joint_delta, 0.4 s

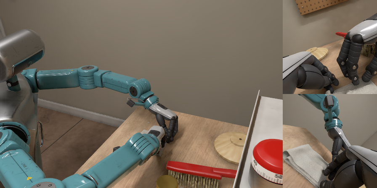R joints 133 72 -118 110 -58 26 150, 587 -245 22, 27 30 -91, 61 68 41, 11, tips 15 33 124, 21 60 125, 4 60 125. L joints 106 -6 -84 54 88 -39 27, 639 -210 17, -11 -47 -88, -77 59 -22, 0, tips 13 -59 120, 22 -48 125, 5 -40 122. Torso joints 133. Camera 330 -939 642, 25 84 -48, 95 -31 -5

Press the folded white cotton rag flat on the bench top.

R503500502499501504501503t500496501i500500500m500500500 L498500499499500500499500t502502501i498509496m500498503
